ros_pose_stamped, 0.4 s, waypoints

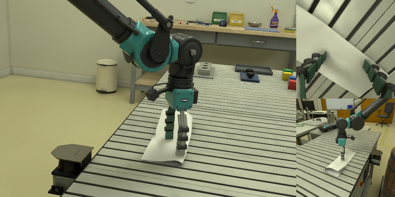R 734 387 813, 0 1 -100, 44 -90 -1, 90. Camera 831 -474 1201, -19 94 -30, 97 22 6
pose: {position: {x: 0.7337, y: 0.3870, z: 0.8129}, orientation: {x: -0.974, y: -0.225, z: 0.001, w: 0.007}}
gripper: {position: 0.0898}

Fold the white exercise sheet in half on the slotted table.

pose: {position: {x: 0.7376, y: 0.3882, z: 0.8345}, orientation: {x: -0.974, y: -0.225, z: 0.002, w: 0.014}}
gripper: {position: 0.0895}
